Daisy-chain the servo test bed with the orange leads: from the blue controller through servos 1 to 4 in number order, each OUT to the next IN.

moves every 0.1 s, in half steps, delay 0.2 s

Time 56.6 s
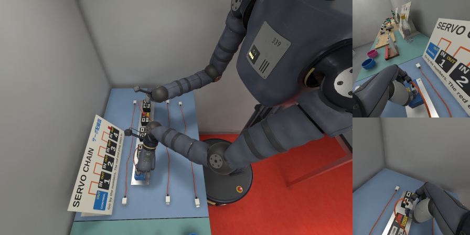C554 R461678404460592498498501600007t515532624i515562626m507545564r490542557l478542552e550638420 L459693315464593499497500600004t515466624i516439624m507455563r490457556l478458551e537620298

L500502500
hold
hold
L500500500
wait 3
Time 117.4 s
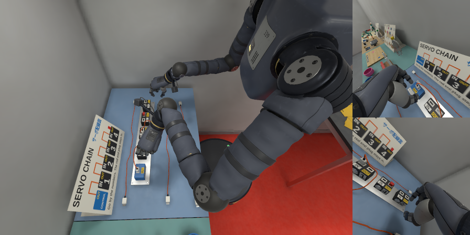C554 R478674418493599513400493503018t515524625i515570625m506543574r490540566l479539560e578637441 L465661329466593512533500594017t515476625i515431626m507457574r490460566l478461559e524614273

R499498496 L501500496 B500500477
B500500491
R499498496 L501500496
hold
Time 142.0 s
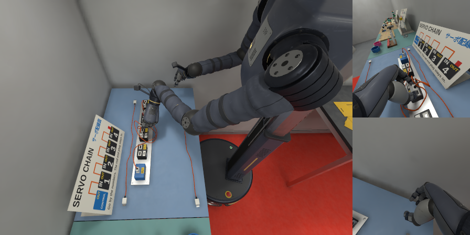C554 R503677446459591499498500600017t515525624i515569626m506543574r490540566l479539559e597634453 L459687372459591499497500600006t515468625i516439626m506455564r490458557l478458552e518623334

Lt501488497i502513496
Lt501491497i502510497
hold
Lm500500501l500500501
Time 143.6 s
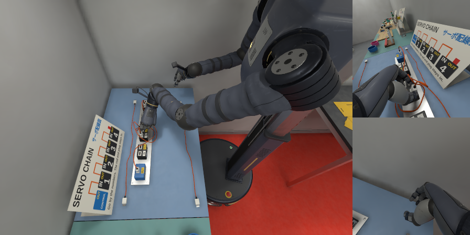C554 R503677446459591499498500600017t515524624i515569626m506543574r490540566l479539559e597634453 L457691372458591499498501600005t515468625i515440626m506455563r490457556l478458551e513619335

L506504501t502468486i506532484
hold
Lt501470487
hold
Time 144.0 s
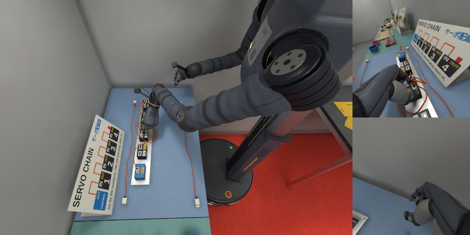C554 R503677446459591499498500600017t515525624i515569626m506543574r490540566l479539559e597634453 L459691372459591499498501600002t518465624i516441626m506455563r490457556l478458551e514620334

hold
hold
hold
hold
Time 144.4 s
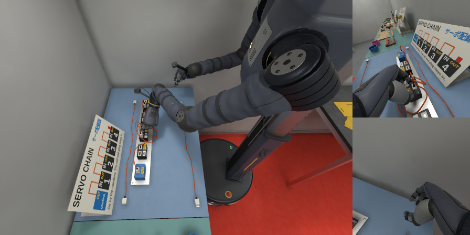C554 R503677446459591499498500600017t515525624i515569626m506543574r490540566l479539559e597634453 L459691372459591499498501600002t518465624i517441626m506455563r490457556l478458551e514620334

hold
hold
hold
hold
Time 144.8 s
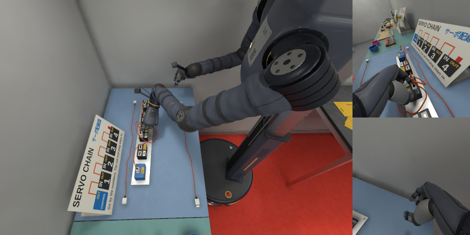C554 R503677446459591499498500600017t515525624i515569626m506543574r490540566l479539559e597634453 L459691372459591499498500600002t518465624i517441626m506455563r490457556l478458551e514620334

hold
hold
hold
hold
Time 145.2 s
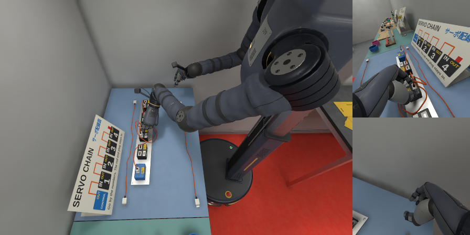C554 R503677446459591499498500600017t515525624i515569626m506543574r490540566l479539559e597634453 L459692372459591499498500600002t518465624i517441626m506455563r490457556l478458551e514620334

hold
L500504498
L500506498t502471487i505530485
L500508500t502478491i504523490m500499499e497496505
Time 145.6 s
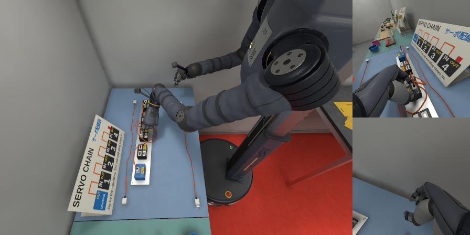C554 R503677446459591499498500600017t515525624i515569626m506543574r490540566l479539559e597634453 L459692372459591499498501600002t517465624i517441626m506455563r490457556l478458551e514620334

L500512502t503476490i504525489e495494505
L500514502t502473488i505528487e496494507
L500518502t502471486i506530485e498494509
L500522500e498496511
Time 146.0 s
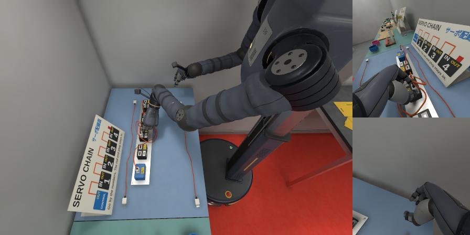C554 R503677446459591499498500600017t515525624i515569626m506543574r490540566l479539559e597634453 L459693372458591498498501600002t518465624i516441626m506455562r490457556l478458551e513619335

Lm500500501e500496508
L500512500
L500502500
L500500500
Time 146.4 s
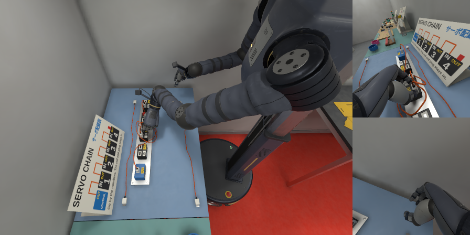C554 R503677446459591499498500600017t515525624i515569626m506543574r490540566l479539559e597633453 L459694372458591498498501600003t518465624i516440626m506454562r490457556l478458551e513618336

hold
hold
hold
R500500498502498500500e503502495
R500500498503492495500e504504493
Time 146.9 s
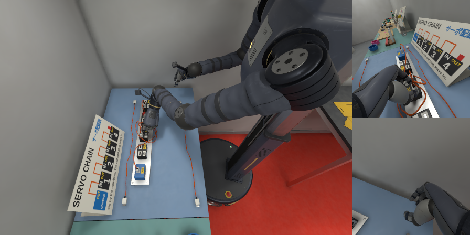C554 R503677446459591499498500600017t515525624i515569626m506543574r490540566l479539559e597633453 L459694371459591498498501600004t518466624i516440626m506454563r490457556l478458551e512618335

R500500498504486493500e506504492
R499500496506482490500e508504490
R501500496509476486500e507504486
R501500496510470483500e510504483
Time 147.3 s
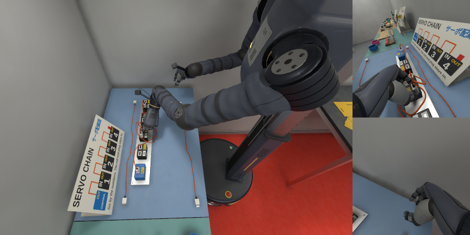C554 R503677446464593499489497599017t515524624i515569626m506543574r490540566l479539559e598634451 L459694372459591499498501600005t518467624i516440626m506454563r490457556l478458551e512618335

R501500498512468481500e512504481 Lt501468486
R504500499516464480500e513504478
R506500501519460477500e515504478
R509500504521458477500e517504476
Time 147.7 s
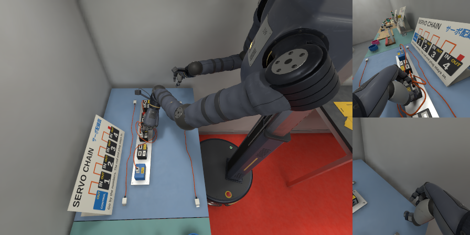C554 R504677445476597500467492594017t515524624i515569626m506543574r490540566l479539559e600635448 L459694372459591499498501600005t518467624i516440626m506454563r490457556l478458551e512618335

R508498508523458476500e517504476
R511498512525458474500e516504474
R512498516527458473500e516504474
R514498517527458473500e519502475
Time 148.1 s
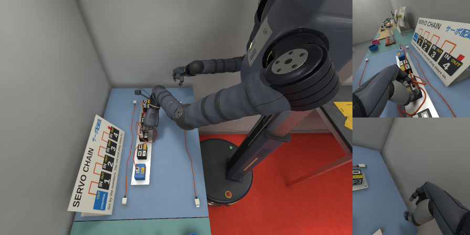C554 R506677447493599512437487577017t515524624i515569626m506543574r490540566l479539559e604636443 L459694372459591499498501600005t518467624i516440626m506454563r490457556l478458551e512618335

R515496519527460475500e517500476
R515496519527464475500e517500476
R513496522526468478500e515500478
R513496522524470480500e514500480
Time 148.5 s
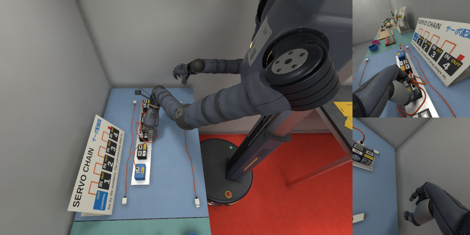C554 R510676452506595532415489551017t515524624i515569626m506543574r490540566l479539559e608636437 L459694372459591498498501600005t518467624i516440626m506454563r490457556l478458551e512618335

R513496520520474481500e513500485
R512498516517480484500e509500486
R509498512513484487500e507500488
R506498509510488491500e506500492
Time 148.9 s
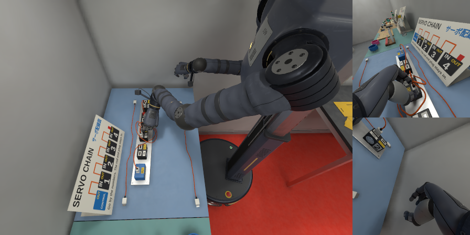C554 R514675458512585550404497528017t515524624i515569626m506543574r490540566l479539559e611636432 L459694372459591498498501600005t518467624i516440626m506454563r490457556l478458551e512618335

R503498505507492494500e505500495
hold
hold
hold
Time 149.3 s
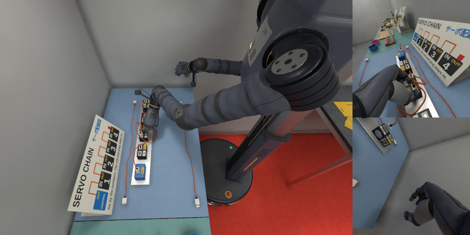C554 R514674459513582556402500522017t515524624i515569626m506543574r490540566l479539559e612636431 L459694372459591499498501600005t518467624i516440626m506454563r490457556l478458551e512618335

R500500500
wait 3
R500500498 Lt499480493i503520492
Lt500497499i501504499
L500500502t500501500i500499500
Lt500502500i500498500
Lt500503500i500497500
Lt500504500i500497500
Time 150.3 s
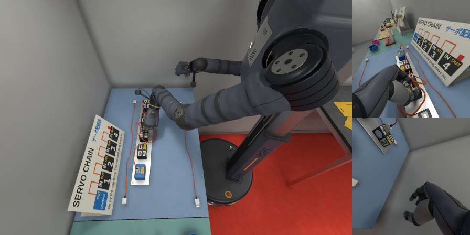C554 R514674459513582556402500522017t515524624i515569626m506543574r490540566l479539559e612636431 L459694372459591498498501600007t518468624i516439626m507454563r490457556l478458551e512618335

Lt500503500i500497500
Lt500501500
Li499497500
hold
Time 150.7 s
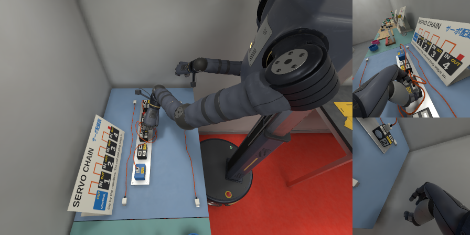C554 R514674459513582556402500522017t515524624i515569626m506543574r490540566l479539559e612636431 L459694372459591499498501600012t518472624i516436626m506454563r490457556l478458551e512618335

L498498499i499496500
L500496498
L500494498
R500500500 L501492498i500497500
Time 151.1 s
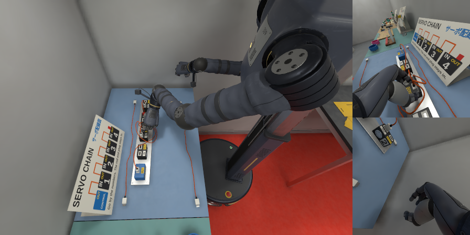C554 R514674459513582556402500522017t515524624i515569626m506543574r490540566l479539559e612636431 L459694372459591499498501600012t518472624i515436626m506454563r490457556l478458551e512618335

L503488497
L510482500
L515474501
L518464500t499499500i500502500m500501505r500501502l500500503
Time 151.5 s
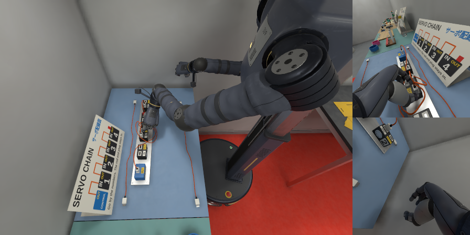C554 R514674459513582556402500522017t515524624i515569626m506543574r490540566l479539559e612636431 L459692372459591499498501600013t518472624i515433626m506454563r490457556l478458551e512618334

L518450500t498499500i500503500m500501506r500502506l501502505
L516432500m500502507r500502505l501503505e483490473
L512432499t498499500m500499504r500503505l501502504e480488478
L506462501i500502500m500500502r500502503l500500503
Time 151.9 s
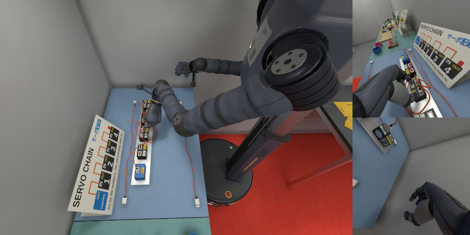C554 R514674459513582556402500522017t515524624i515569626m506543574r490540566l479539559e612636431 L464681372459591499498500600012t516471624i515434626m507456568r490459560l478460555e510618326

L502490501m500500502r500501503
Lm500500502l500500502
hold
Lm500500502r500499501 B499500503
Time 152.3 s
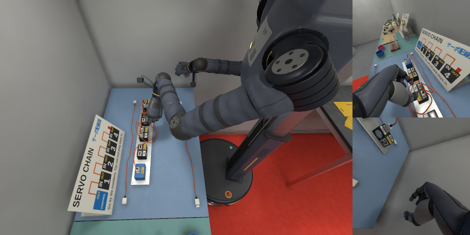C554 R514674459513582556402500522017t515524624i515569626m506543574r490540566l479539559e612636431 L465674372459591499498501600010t515471624i515436626m507456571r490461564l478460558e508617325

Lr500499501l501500501 B493500513
Lr500499501 B485500530
R501498498 L503498495m499500501 B477499547
R503496495 Lr500500501 B471498558
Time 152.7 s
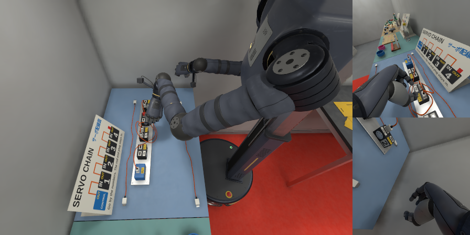C554 R514675458512582556402500520017t515524624i515569626m506543574r490540566l479539559e612636431 L465674370459591498497501600010t515471625i515436626m507456573r490460565l478461559e510617324

L505498495 B468498563
R501498498 B468498562
L500500502500498500500 B470498558
B475499547
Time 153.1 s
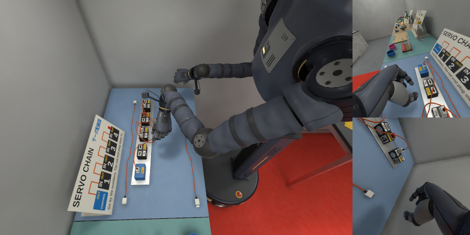C554 R511674440502582557400500504017t515524624i515569626m506543574r490540566l479539559e612637431 L479674345460591491480501598010t515471625i515436626m506456574r490460566l479461560e530617308

B483499532
R499502502 L497502503 B492500516
R497502505 L495502503
hold
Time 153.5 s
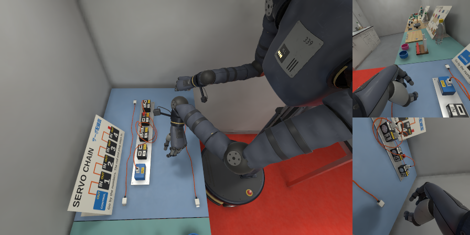C554 R512674425494582557401500489017t515524624i515569626m506543574r490540566l479539559e613637431 L494674327461591485465500594010t515471625i515436626m506456574r490460566l479461560e550617297

hold
R502500500 L502500500500502500500
hold
L500500500500500500500
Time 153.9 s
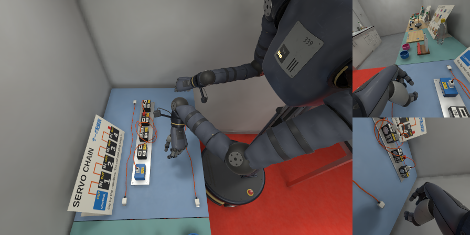C554 R512674425494582557401500488017t515524624i515569626m506543574r490540566l479539559e613636431 L494674326462591485465501594010t515471625i515436626m506456574r490460566l479461560e551617297

L498500500
hold
hold
hold
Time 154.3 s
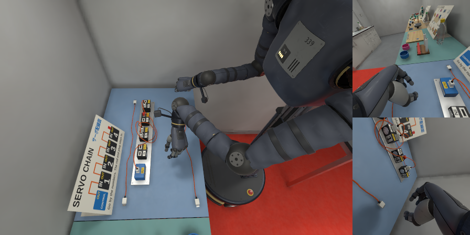C554 R512674425493582557401500488017t515524624i515569626m506543574r490540566l479539559e613636431 L494674326462591485465501594010t515471625i515436626m506456574r490460566l479461560e551617297

hold
hold
hold
hold
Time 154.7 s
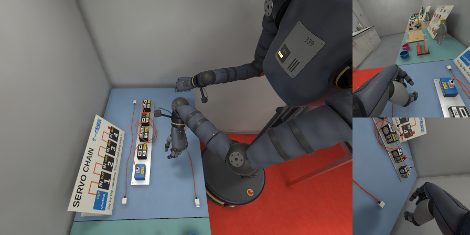C554 R512674425493582557401500488017t515524624i515569626m506543574r490540566l479539559e613636431 L494674326462591485465500594010t515471625i515436626m506456574r490460566l479461560e551617297

R500508500 L502500500
R500546498e491498525 L507500494497508495500t500505500i500495500
R499586496e484498528 L511502487493516489500
R500604498e482498519 L514502480492522485500e493488469
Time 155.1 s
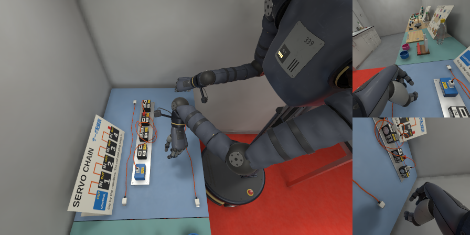C554 R512676425493582557401500488017t515524624i515569626m506543574r490540566l479539559e612636433 L494674326462591485466501594010t515471625i515436626m506456574r490460566l479461560e551617296

R499598496500498500500e480500511 L517502476490528484500e491482461
R501560496e487500507 L518502473490530482500e495486462
R501518498 L519504475489530480500e499490467
L519502477490530482500e499490469
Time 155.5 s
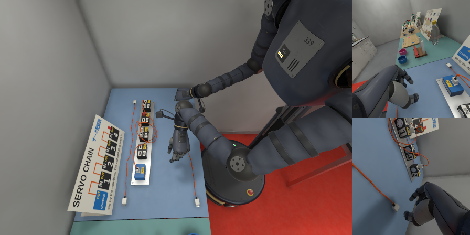C554 R512697424494582557401501488017t515524624i515569626m506543574r490540566l479539559e608636435 L498675322470594485485511598017t515475625i515432626m506456574r490460566l479461560e550615288

L519502477488530482500e501488467
L519504477488530482500
L519504477490530482500
L519502475489528480500
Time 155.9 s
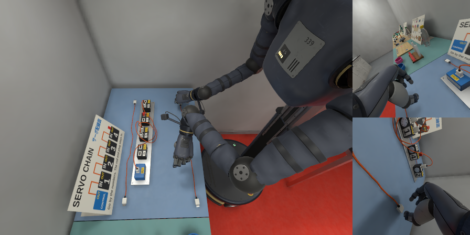C554 R512698424493582557401500488017t515524624i515569626m506543574r490540566l479539559e608636436 L502675317479596483507519598017t515475624i515432626m506456574r490460566l479461560e550613283

L521504475489528480500
L521504477490530482500
L519504477488530482500
L519504477488530482500e496480474
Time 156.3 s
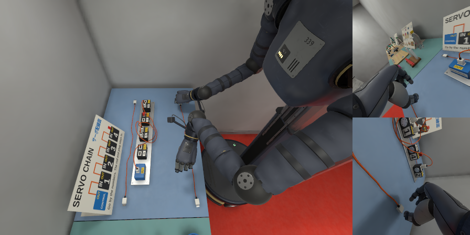C554 R512698424493582557401500488017t515524624i515569626m506543574r490540566l479539559e608636436 L508677311490597478535524591017t515475624i515432626m506456574r490460566l479461560e551609274

L519504477490530482500e496478472
L519504477489530480500e500480473
L521504477489528480500e502482475
L521504477490528482500e500480475
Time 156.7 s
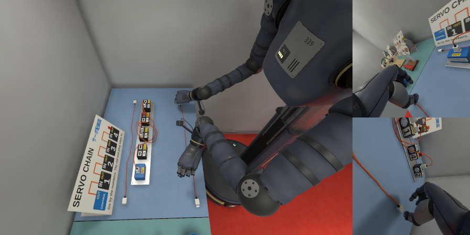C554 R512698424493582557401500488017t515524624i515569626m506543574r490540566l479539559e608636436 L512677306496596472556525579017t515475624i515432626m506456574r490460566l479461560e550606270

L519502477490530482500
L519504477490530482500
L521504477488530482500
L521504477488530482500
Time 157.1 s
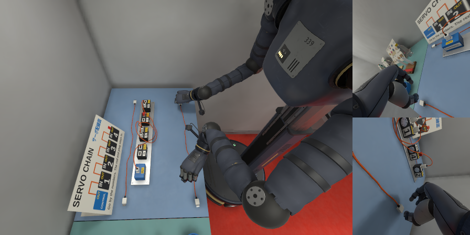C554 R512698424493582557401500488017t515524624i515569626m506543574r490540566l479539559e608636436 L517678300504593463577521560017t515475624i515431626m506456574r490460566l479461560e551601263

L520508479490530482500
L522520479490528482500
L522538479489528480500e501494494
L518562479489530480500e499506506
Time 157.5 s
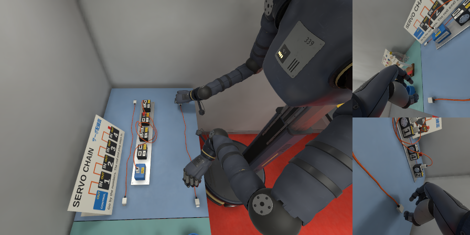C554 R512698424493582557401500488017t515524624i515569626m506543574r490540566l479539559e608636436 L521679295506589455590515541017t515475624i515431626m506456574r490460566l479461560e551598259

L516578482490530484500e501518514
L513568487493522487500
L509546494496514491500
L505522497
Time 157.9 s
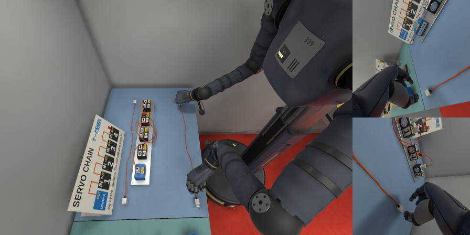C554 R512698424493582557401500488017t515524624i515569626m506543574r490540566l479539559e608637436 L526694290507583445599503517017t515475624i515431626m506456574r490460566l479461560e552600261

L502506500500502500500
hold
hold
hold
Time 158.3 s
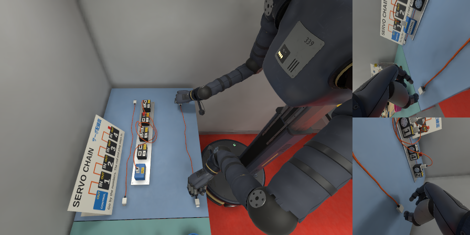C554 R512698424493582557401500488017t515524624i515569626m506543574r490540566l479539559e608636436 L527698289507582443599500512017t515475624i515431626m506456574r490460566l479461560e552602261

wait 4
R499510506 L501510494
R499520513 L501518485e515512494
R500524516500502502500 L502524483500502498500e522516491
R500526516 L502526483e519516495
R500530510 L501528485e511514504
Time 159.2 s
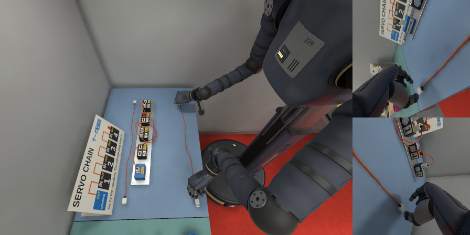C554 R512701426493582557401500488017t515524624i515569626m506543574r490540566l479539559e608636436 L527701287507582443599500512017t515475624i515431626m506456574r490460566l479461560e555604260

R499530506 L500530492e504514509
R499522502 L500522498
R498514500 L500514500
R500506500
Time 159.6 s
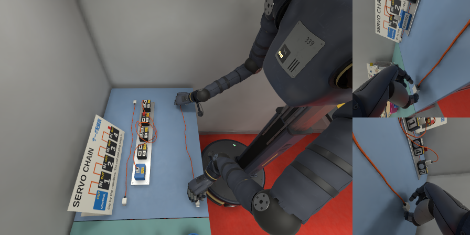C554 R512707428493582557401500488017t515524624i515569626m506543574r490540566l479539559e606637435 L527707284507582443599499511017t515475624i515431626m506456574r490460566l479461560e557607262

Li500499500
L502504500500500500500
Li500499499
Rt501504500i500495500 Lt500495500i500505500
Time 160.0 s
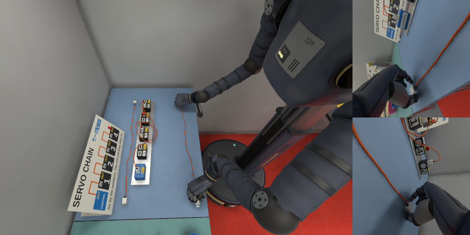C554 R511708428493582557401499488017t514525624i515569626m506543574r490540566l479539559e606637435 L527708285507582443599500511017t515475624i515431626m506456574r490460566l479461560e557607262

Rt501505500i500494500 L500502500
Ri500493500 L500500500t501494500i500505500
Rt501505500i501492500 Lt501495500i501507500
R502502501t501505500i501492499 Lt501495500i501507500
